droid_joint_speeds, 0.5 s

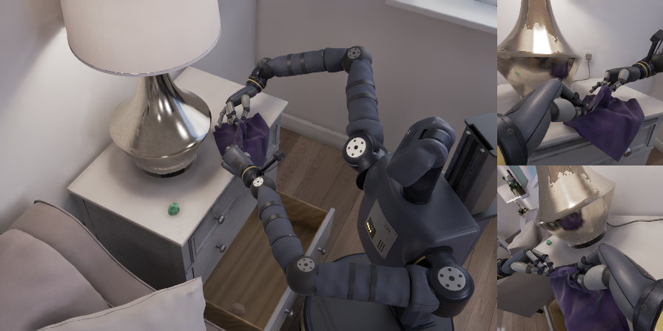R joints 48 117 -73 88 2 61 150, 360 -543 798, 19 84 -51, 98 -22 0, 0, tips 18 43 123, 26 52 126, 5 45 123, -13 112 120, -28 74 109. L joints 88 -20 -96 72 25 -16 108, 393 -431 790, -24 -76 -61, -66 59 -47, 0, tips 14 -42 126, 25 -48 125, 6 -52 128, -10 -43 56, -22 -42 51. Torso joints 393. Camera 692 661 2007, -19 -63 -75, -96 28 1

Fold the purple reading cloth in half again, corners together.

[-0.15, -0.26, 0.34, -0.40, -0.33, 0.46, -0.03, 1.00, 0.000, 0.000, 0.000, 0.000, 0.000, 0.000, 0.000, 0.000, 0.000, 0.000, 0.000, 0.000, 0.000, 0.000, 0.000, -0.03, -0.01, 0.02, 0.05, -0.02, -0.06, 0.00, 1.00, 0.000, 0.000, 0.000, 0.000, 0.000, 0.000, 0.000, 0.000, 0.000, 0.000, 0.000, 0.000, 0.000, 0.000, 0.000, 0.000]
